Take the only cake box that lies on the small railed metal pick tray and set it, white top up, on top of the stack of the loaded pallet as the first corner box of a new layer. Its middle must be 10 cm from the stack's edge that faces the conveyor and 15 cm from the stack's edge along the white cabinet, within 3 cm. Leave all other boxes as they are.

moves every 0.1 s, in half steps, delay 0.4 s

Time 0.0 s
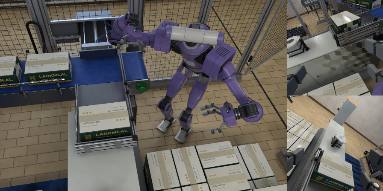C551 R498746529502535406409461483128e467794626 L598790445410543498500506600128e688824493

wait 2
R502500497500498500500
R506498492499494497500
R512494486499490494500
R515492481496488492500
R519490476494484491500
R523488474494482488500
R525486471494480488500
R528480466491476484500e496504478
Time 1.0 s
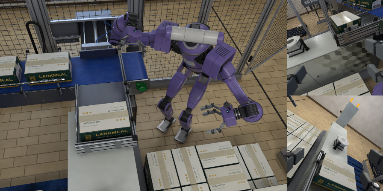C551 R501745526511533406409465477128e467793624 L598790445410543498500506600128e688824493

R527476460489474480500e495504475
R526472459488474479500e495508472
R523468455485476475500e496506463
R521462451485476473500e496504461
R515460447484478470500e496502461
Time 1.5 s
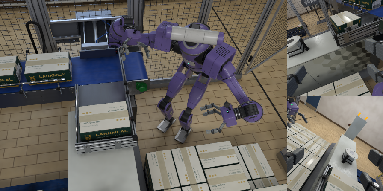C551 R508740516536523409412476459128e466794618 L598790445410543497500506600128e688824493

R506458441484480467500e496502461
R498458433483484464500e496502461
R488460426483490461500e498500457
R476466418486496461500e498498453
R464474407488500460500e498494453
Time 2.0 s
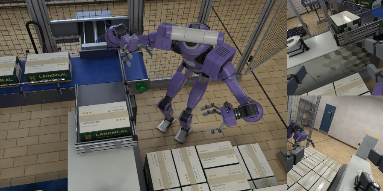C551 R512729501557498418418492443128e464794608 L598790445410543497500506600128e688824493

R454484398491506457500e498490453
R442498387494516459500e499488456
R432516380500522461500e500484454
R423520379503526453500e502480448
R422516384505526443500
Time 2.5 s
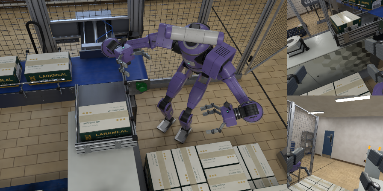C551 R505722479554471421420513441128e463792594 L598790445410543497500506600128e688824493

R427514394506526434500
R433518403509526431500
R435534411509528434500
R437548418511532437500e514468437
R440564425514534441500e516464438
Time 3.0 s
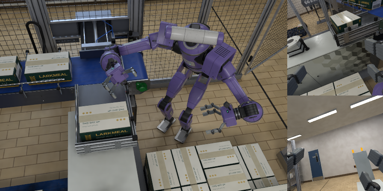C551 R483726445514455412428557460128e465789578 L598790445410543497500506600128e688824493

R444568440513538446500e519460438
R442570458513540449500e520464443
R428556485507544447500e518462452
R412544515501548445500e514462466
R408534539494550445500e512464472
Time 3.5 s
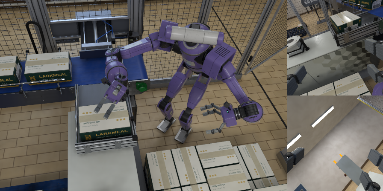C551 R468739427469467411458589481128e469782561 L598790445410543497500506600128e688824493

R415534553493552447500e511468476
R428534562492554451500e514466473
R443538565493554454500e515466474
R463550554497550454500e521462466
R492566522507540454500e534466451
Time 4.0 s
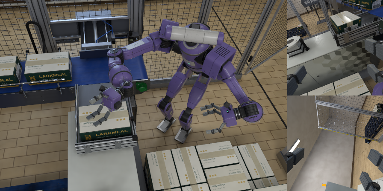C551 R446752431425493435500599489128e472773552 L598790445410543497500506600128e688824493

R520576489515526454500e545472438
R538572473517516458500e548474441
R544560475516512463500e548472448
R546550483514512466500e546474454
R548538487512510469500e544476457
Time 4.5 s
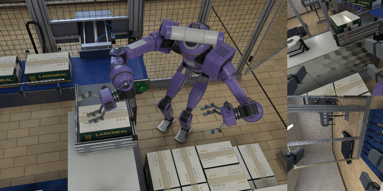C551 R439767440410529468535592485128e479764541 L598790445410543497500506600128e688824493

R546534490511508474500e538482466
R543524493509508477500e536480469
R539520496509508480500e535480478
R535512495507506483500e531484480
R530510499505504486500e521488483
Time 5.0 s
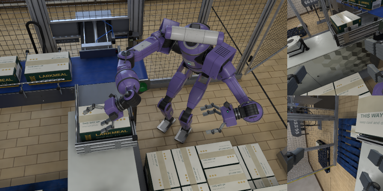C551 R452780435421558482560579491128e491758529 L598790445410543497500506600128e688824493

R524508500503504488500e517490490
R516502499e512490494
R511504498501502496500
R506504499
R500502500501500498500
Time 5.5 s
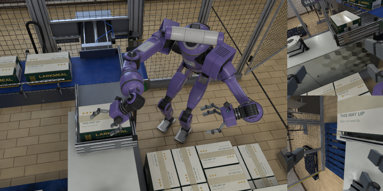C551 R461784435430571491571569491128e498754524 L598790445410543498500506600128e688824493

hold
hold
R500500500500500500460
R500514500500500500460
R501528498500500500460
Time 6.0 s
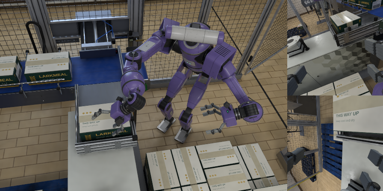C551 R462784434431572491573568492128e500754523 L598790445410543498500506600128e688824493

R500534500
R500532500500500500460
R500534500500500500460
R503534499500500500460
R503532499500500500460
R500534500502500501460
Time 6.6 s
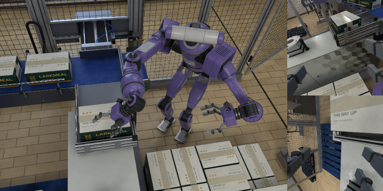C551 R462791434431572491572568491088e498757523 L598790445410543498500506600128e688824493

R499540502
R500544500
R500548500
R500548500498500499463
R499548502e492518504
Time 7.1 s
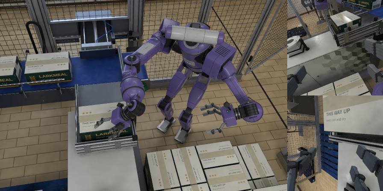C551 R462799434431572492572569492088e498763523 L598790445410543498500506600128e688824493

R501544503500498500500
R499532509
R496520517
R496514524
R496506527
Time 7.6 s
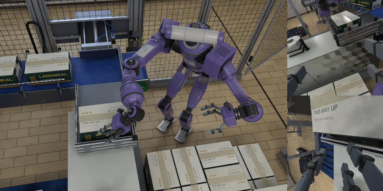C551 R462814435431572491572569492045e496769524 L598790445410543498500506600128e688824493

R493500534
R489500544
R488500553
R488500557
R487500561
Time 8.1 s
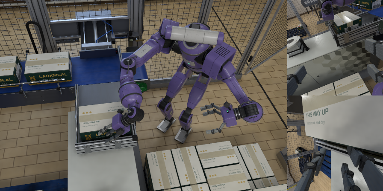C551 R462817440431572490572569492045e490771530 L598790445410543498500506600128e688824493

R485500567
R484500569
R485500567e464490553
R488500560
R489500551
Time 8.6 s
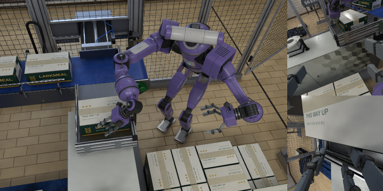C551 R459817455431572490572569492045e478771543 L598790445410543498500506600128e688824493

R492500540
R493500532
hold
R497500508
hold
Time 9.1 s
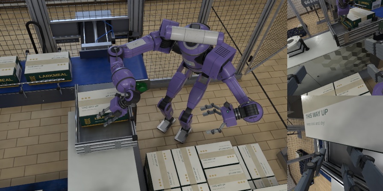C551 R457817470431572490572568492045e470769555 L598790445410543498500506600128e688824493

hold
hold
R497500508
R497500512
R496500517
R496500517
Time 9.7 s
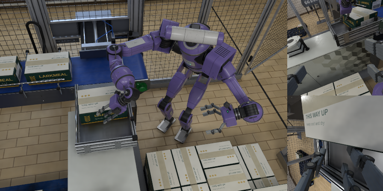C551 R456817471431572490572568492045e470769557 L598790445410543498500506600128e688824493

R495500514
R495500514
R494502515
R496502517
R497502515
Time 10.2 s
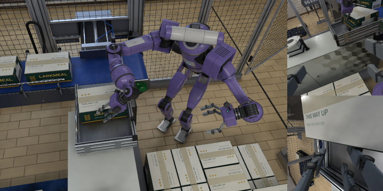C551 R456816474431572490572568492045e469769559 L598790445410543498500506600128e688824493

R495502514
R495502514
R494502515
R496502517
R497502515
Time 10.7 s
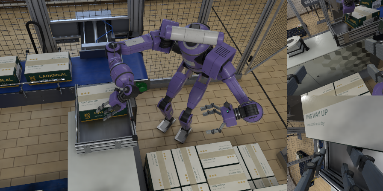C551 R455816477431572490572568492045e467769562 L598790445410543498500506600128e688824493

R495500514
R494500515
hold
R498500503
R501500496
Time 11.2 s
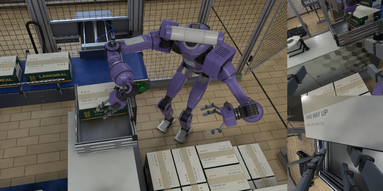C551 R455816480431572490572568492045e466769565 L598790445410543498500506600128e688824493

R501498491
R501496488
R501496488
R501494491
R501492491
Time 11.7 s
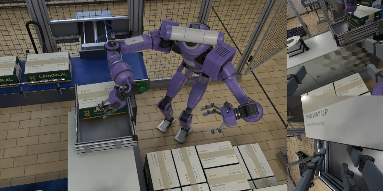C551 R455816480431572491572568492045e466769565 L598790445410543498500506600128e688824493

R503490492
R502494494
hold
R500500500
hold
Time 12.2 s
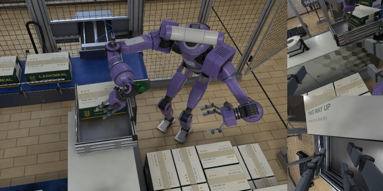C551 R455814478431572491572569492045e467768562 L598790445410543498500506600128e688824493

hold
R500496500 L500498500
R500488500e503500499 L500490500e511482502
R500478500e503498499 L500478500e517466504
R500468500e504492501 L502468501e515456506
R500460500e506486502 L502460501e514450505
R498450499499500502500e507478500 L500452500e513444502
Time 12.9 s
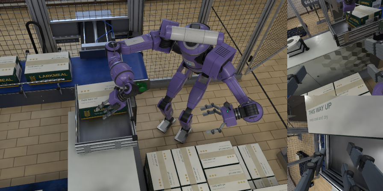C551 R455813478431572491572569492045e467768562 L598789445410543498500506600128e689823493

R500444500e507474500 L499444502499500502500e514440497
R500450500e507472500 L500452500e510448500
R500460500e507472500 L500460500e506454502
R500460500e507470500 L500458500e505454503
R500456500e509466501 L500456500e506452502
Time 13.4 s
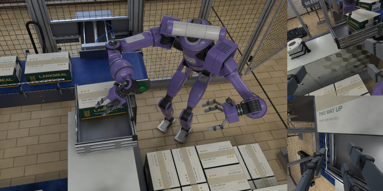C551 R455802478431571491572569492045e469763562 L598778445410543498500506600128e693808493

R500458500e508466503 L500458500e505454503
R501456498e509466501 L502458501e505452503
R500456500499500502500e509464504 L502458501498500499500e505452506
R500452500e509460504 L500454500e507448505
R500454500e512460503 L500454500499500502500e505450506
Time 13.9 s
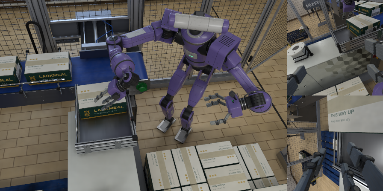C551 R455790478431571491572569492045e471755563 L598766445410543497500506600128e695795494

R500456500498500499500e514460505 L500456500e505450506
R500456500e513458506 L502458501e505450506
R502456501e515460506 L502458501e505450506
R501458503e518460505 L500458500e504450508
R500454500e520456506 L500456500e507444507
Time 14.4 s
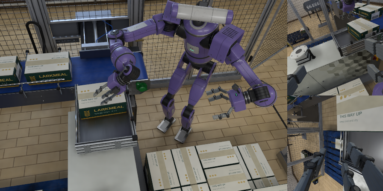C551 R455777478430571491572569491045e474744564 L598753445409542497500507600128e696782495

R500458500e523460506 L500458500e509446508
R502464501e525464505 L502462501e508448510
R502466501e530464506 L500464500e508448510
R500474500e534468507 L500472500e508448513
R500486500500500500500e540472506 L499482497501500498500e507454515
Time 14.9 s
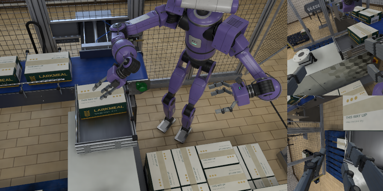C551 R455763478430571490572569491045e479732565 L598740445409542497500507600128e698767497

R500502500503500499500e532490503 L499494497e508466510
R501512498e517510497 L499506497502498497500e507482505
R502520501 Le506496499
R498496499500500500500 L498496499500500500500
hold
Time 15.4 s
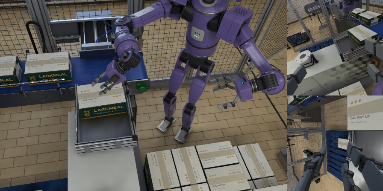C551 R455757478430571491572569491045e488724566 L598733445409542498501507600128e700755500

hold
L502496501
L496494502502500504500
L488490506507500507500
L477482513515498513500e497500498
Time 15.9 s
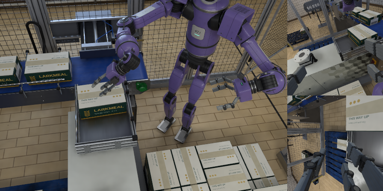C551 R455759478431572492572569492045e489727566 L598735445410544498500506600128e700754500

L464472521524498519500e495498497
L455462527535500524500e489504495
L448452530546500529500e483510493
L442444531557500534500e481512492
L440436534567502536500e478514492
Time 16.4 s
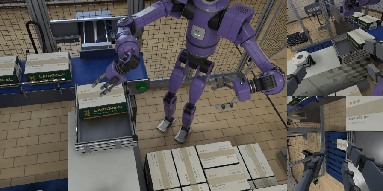C551 R455759478431572492572569492045e489727566 L594733447407537501499497600128e699755499

L443428534578506539500e474516492
L446422529589510540500e471518490
L449422518600512537500e469518488
L452426506612516535500e466520489
L455434495620522534500e464518490
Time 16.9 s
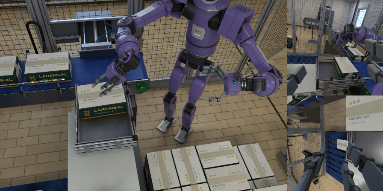C551 R455759478431572492572569492045e489726566 L579718455401505513508447584128e694757497

L454452483625528530500e461518490
L450470470632530527500
L442494460638534522500
L432524458641536517500
L423550460642534513500
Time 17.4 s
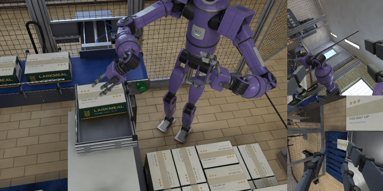C551 R455759478431572492572569492045e489726566 L564698457410458506541410484128e684761493

L418578468639530506500
L418600478633524497500
L422616490623516487500
L433624502607510479500
L447626514594506472500
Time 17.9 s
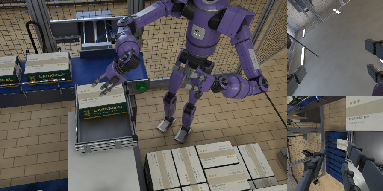C551 R455759478431572492572569492045e489726566 L545707446412460473527505404128e672764490

L461622524580504468500
L477612533568504464500e484466474
L491600535558502465500e488464475
L501584537548502465500
L506570538540502469500
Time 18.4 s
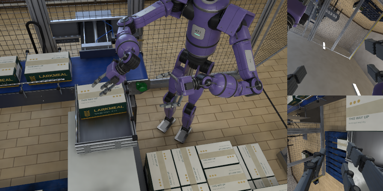C551 R455759478431572492572569492045e489726566 L528740448407511465530580448128e664761485

L509558536534502472500
L511546530526502477500
L511532522519502484500
L508520517512502489500
L504510508506500492500e497488493
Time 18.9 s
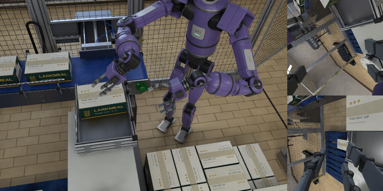C551 R455759478431572492572569492045e489726566 L528762458416551480554583485128e660755481

hold
L500500500500500500500
hold
L500498500
hold
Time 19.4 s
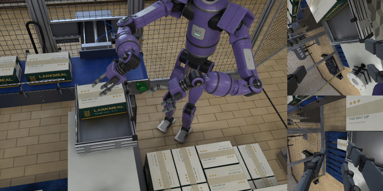C551 R455759478431572492572569492045e489726566 L530767462422560486562578493128e660752479

hold
L498498499
hold
hold
hold
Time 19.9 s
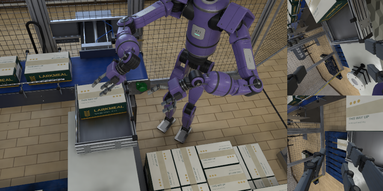C551 R455759478431572492572569492045e489726566 L530767462421560486561579492128e660753479

Le497512505
Le486538517
Le475560529
Le468566536
Le464566538
Le458562539
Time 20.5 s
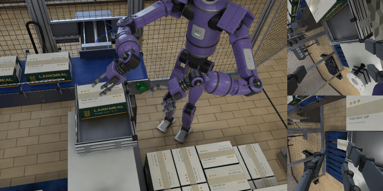C551 R455759478431572492572569492045e489726566 L530767462421560486561579492128e658756481

Le453560543
Le449554545
Le447550546
R499504504 L496502502500500500460e448542544
R494508520501496498500 L481508506500500500460e458524529
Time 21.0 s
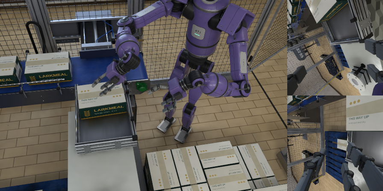C551 R455759478431572492572569492045e489726566 L530767462421560486561579492128e648773491

R487514537503494499500 L464514509498498499460e465508515
R481526555506492499500 L447524514
R477532569507488500500 L433526517500500500460
R472536580507486500500 L423530520500500500460
R472542587508486498500 L416534523500500500460
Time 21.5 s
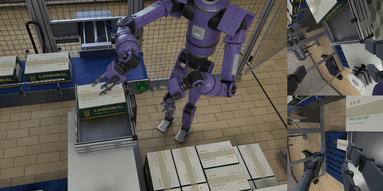C551 R454761482431572491573569494045e486727571 L527769463421560486562578492123e636782500

R470544589508486498500 L415536524499500502468
R470544589508488498500 L416536523
R472544587508488498500 L418538521
R473546586508486498500 L415538522
R473550586509486497500 L415538522
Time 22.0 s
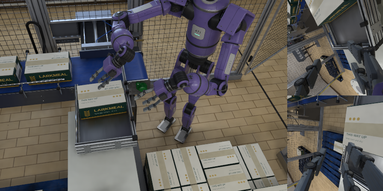C551 R448770501432573488573568507045e477731595 L508776467421560487562578492049e622782505

R471552584511486498500 L416538523
R472552583510486500500e499478582 L418538521
R473552581508486498500 L420540521
R477550572507488497500 L429536519
R481546560506490499500 L438532516
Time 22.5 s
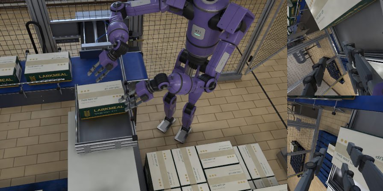C551 R439784527435575485571566523045e475730621 L482788474421560487561579492045e606779510

R487538544504492501500 L453526512
R491528530503494499500 L468520507
R496514517503498499500 L486510503
hold
L501500498
